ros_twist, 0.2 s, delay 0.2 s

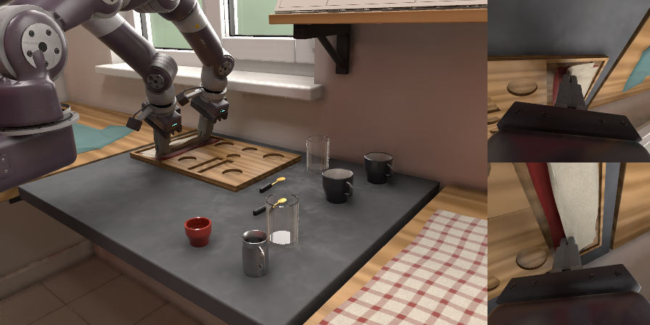R 622 -122 836, 18 37 -91, 23 89 40, 2. L 482 -84 838, 31 33 -89, 23 89 40, 2. Base. Camera -333 -745 1161, 83 44 -34, 45 -89 -4

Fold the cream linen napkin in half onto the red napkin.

right_twist: {linear: {x: 0.000, y: 0.000, z: 0.000}, angular: {x: 0.00, y: 0.00, z: 0.00}}
right_gripper: {position: 0.004}
left_twist: {linear: {x: 0.002, y: -0.003, z: -0.001}, angular: {x: 0.00, y: 0.00, z: 0.00}}
left_gripper: {position: 0.000}
cmd_vel: {linear: {x: 0.000, y: 0.000}, angular: {z: 0.00}}
